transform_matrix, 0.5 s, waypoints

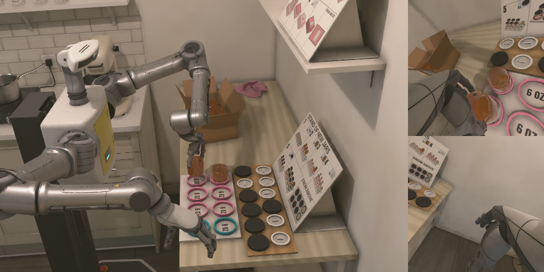R 447 -516 252, 0 0 -100, 99 -17 0, 104, tips 9 -10 133, 25 112 135, 6 113 135, -11 113 131. L 442 103 112, -13 -16 -98, -48 -85 20, 41, tips 12 -12 134, 17 -90 136, 7 -48 68, -11 -46 60. Base. Camera 539 -1391 1101, -3 86 -50, 100 1 -5
right matrix: 0.172 0.985 0.000 0.447 0.985 -0.172 0.001 -0.516 0.001 0.000 -1.000 0.252; gripper: 0.104; thumb: 0.009 -0.010 0.133; index: 0.025 0.112 0.135; middle: 0.006 0.113 0.135; ring: -0.011 0.113 0.131
left matrix: 0.867 -0.482 -0.127 0.442 -0.498 -0.852 -0.162 0.103 -0.031 0.204 -0.979 0.112; gripper: 0.041; thumb: 0.012 -0.012 0.134; index: 0.017 -0.090 0.136; middle: 0.007 -0.048 0.068; ring: -0.011 -0.046 0.060
base: 0.000 0.000 0.000

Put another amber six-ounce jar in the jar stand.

right matrix: 0.172 0.985 0.000 0.446 0.985 -0.172 0.002 -0.516 0.002 -0.001 -1.000 0.252; middle: 0.007 0.113 0.135
left matrix: 0.867 -0.483 -0.124 0.442 -0.498 -0.851 -0.166 0.103 -0.026 0.205 -0.978 0.094; gripper: 0.026; thumb: 0.016 -0.049 0.126; index: 0.020 -0.052 0.127; ring: -0.011 -0.046 0.061
